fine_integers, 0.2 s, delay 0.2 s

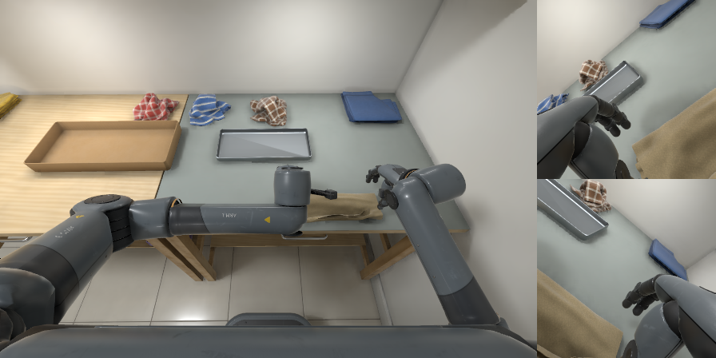R 485 -320 59, 0 0 -100, 100 0 0, 74, tips 16 2 123, 28 92 125, 6 93 125, -13 40 67. L 482 -65 58, 0 0 -100, -100 0 0, 74, tips 16 -1 124, 28 -92 125, 6 -93 125, -13 -40 67. Base. Head 0 54. Camera 123 0 629, 58 0 -81, 0 -100 0
48452,-31981,5918,22204,22175,41,7414,1617,154,12342,2768,9181,12475,560,9254,12453,-1309,4014,6677,48195,-6504,5760,22197,-22190,47,7443,1620,-133,12383,2768,-9184,12478,560,-9267,12488,-1309,-4005,6671,0,0,0,0,9494

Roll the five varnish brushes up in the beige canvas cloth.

48480,-32167,3707,22363,22330,-322,6525,1679,803,12342,2760,8795,12472,560,8820,12454,-1310,4015,6562,48498,-7292,3550,22154,-22152,-52,6791,1682,-587,12384,2757,-8867,12476,560,-8896,12461,-1309,-4105,6672,-12,-2,-3,-4,9498
